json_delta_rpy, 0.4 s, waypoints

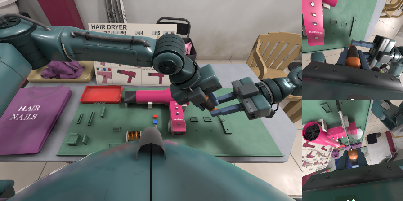R 332 -194 182, 0 83 -55, -100 0 0, 26. L 332 -169 206, 0 -64 -77, -1 -77 64, 29. Base. Head 0 52. Camera 105 0 509, 62 0 -78, 0 -100 0

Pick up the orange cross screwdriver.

{"right": {"position": {"x": 0.0, "y": 0.3, "z": -0.1}, "grip": 0.41}, "left": {"position": {"x": -0.1, "y": 0.4, "z": 0.0}, "grip": 0.00}}
